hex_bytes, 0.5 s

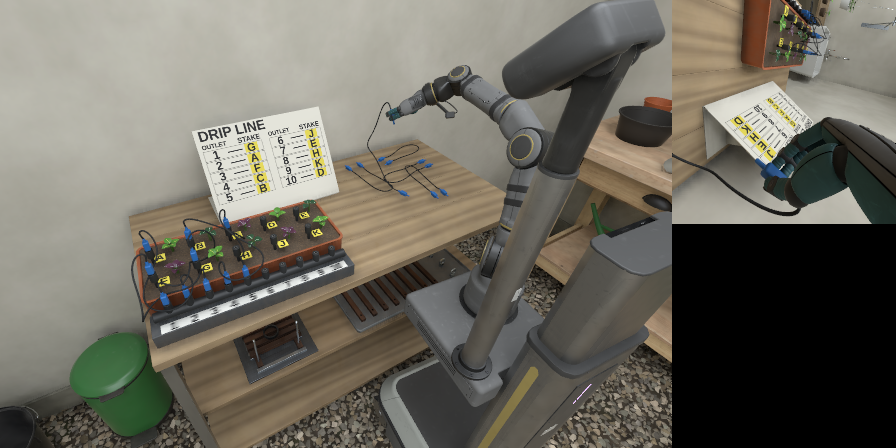R 181 433 1075, -44 59 68, -82 4 -57, 8, tips 13 29 104, 17 50 105, 4 50 105. Base. Camera 1544, 0 63 78, 100 0 0

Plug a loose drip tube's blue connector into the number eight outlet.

4CB7916D085543F861FFF7EB7F7813800800800800800800800800800
